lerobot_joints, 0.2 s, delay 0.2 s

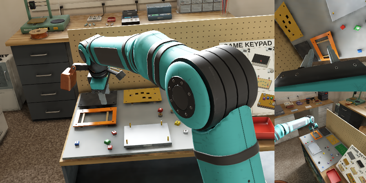R joints -5 19 86 -11 60 -47, 898 32 871, 26 -14 -95, -79 53 -30, 45. Base. Camera -30 287 1412, 81 -34 -49, -42 -91 -6
{"j1.pos": -4.7, "j2.pos": 19.0, "j3.pos": 86.1, "j4.pos": -11.0, "j5.pos": 60.4, "j6.pos": -47.3, "grip.pos": 41, "forward.pos": 0.0, "left.pos": 0.0, "turn_left.pos": 0.0}

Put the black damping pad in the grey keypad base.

{"j1.pos": -6.5, "j2.pos": 22.8, "j3.pos": 82.8, "j4.pos": -14.2, "j5.pos": 53.9, "j6.pos": -54.2, "grip.pos": 36, "forward.pos": -0.2, "left.pos": 0.0, "turn_left.pos": 0.0}
